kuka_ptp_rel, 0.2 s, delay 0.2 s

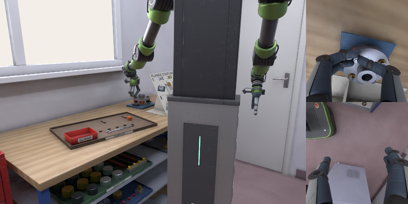R joints 0 39 37 0 -116 0, 600 -220 45, 0 0 -100, 100 0 0, 126, tips 0 -75 146, 12 74 147, -12 74 147. L joints 43 43 35 37 -56 113, 601 623 74, 0 0 -100, 99 -16 0, 1, tips 0 9 129, 12 -6 129, -12 -13 131. Torso joints 816. Base. Camera -960 -119 436, 91 35 -23, 35 -94 -1

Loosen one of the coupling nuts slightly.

R: PTP_REL {A1 0.00, A2 -0.06, A3 0.11, A4 0.00, A5 -0.04, A6 0.00}
L: PTP_REL {A1 -0.50, A2 -1.57, A3 2.86, A4 -3.72, A5 2.30, A6 7.92}
L: GRIP(0.0)
L: SET_thumb({thumb_x 0.0, thumb_y -1.1, thumb_z -0.5})
L: SET_index({index_x 0.0, index_y 1.5, index_z -1.2})
L: SET_middle({middle_x 0.0, middle_y 1.0, middle_z -0.4})
